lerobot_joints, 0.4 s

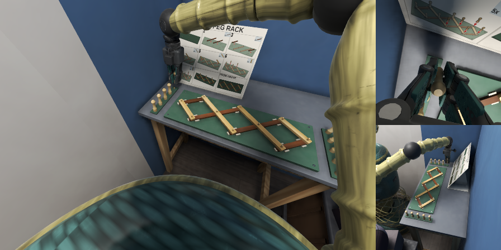R joints 125 -15 66 75 133 72 72, 631 384 55, 1 0 -100, 7 -100 0, 14. Torso joints 454. Base. Camera 118 37 436, 56 30 -77, 47 -88 0
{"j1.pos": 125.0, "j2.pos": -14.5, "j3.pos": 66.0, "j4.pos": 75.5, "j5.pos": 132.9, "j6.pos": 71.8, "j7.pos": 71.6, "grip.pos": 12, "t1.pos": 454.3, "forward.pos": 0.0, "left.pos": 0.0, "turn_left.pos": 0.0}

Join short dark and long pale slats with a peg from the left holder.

{"j1.pos": 128.2, "j2.pos": -5.3, "j3.pos": 65.2, "j4.pos": 85.8, "j5.pos": 132.6, "j6.pos": 70.3, "j7.pos": 71.1, "grip.pos": 0, "t1.pos": 454.7, "forward.pos": -0.1, "left.pos": 0.0, "turn_left.pos": 0.0}
